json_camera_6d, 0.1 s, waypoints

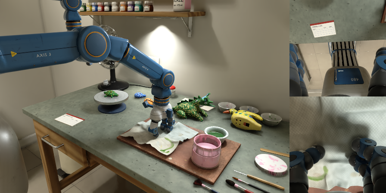R 66 133 896, 1 93 37, 67 -29 69, 38, tips 0 -31 115, 15 30 118, -15 29 118. L -278 -158 922, 1 93 37, 78 23 -59, 115, tips 0 72 116, 15 -71 117, -15 -71 117. Camera 491, -1 -93 -37
{"right": {"position": [0.066, 0.133, 0.896], "rotation": [-0.743, -0.242, 0.624, 0.669, -0.286, 0.686], "gripper": 0.038, "thumb": [0.000, -0.031, 0.115], "index": [0.015, 0.030, 0.118], "middle": [-0.015, 0.029, 0.118]}, "left": {"position": [-0.278, -0.158, 0.922], "rotation": [0.628, -0.295, 0.720, 0.778, 0.226, -0.586], "gripper": 0.115, "thumb": [0.000, 0.072, 0.116], "index": [0.015, -0.071, 0.117], "middle": [-0.015, -0.071, 0.117]}}

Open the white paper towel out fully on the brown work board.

{"right": {"position": [0.066, 0.135, 0.897], "rotation": [-0.742, -0.241, 0.625, 0.670, -0.290, 0.683], "gripper": 0.024, "thumb": [0.000, -0.022, 0.112], "index": [0.015, 0.020, 0.115], "middle": [-0.015, 0.021, 0.114]}, "left": {"position": [-0.277, -0.158, 0.922], "rotation": [0.628, -0.295, 0.721, 0.778, 0.226, -0.586], "gripper": 0.115, "thumb": [0.000, 0.072, 0.116], "index": [0.015, -0.071, 0.117], "middle": [-0.015, -0.071, 0.117]}}
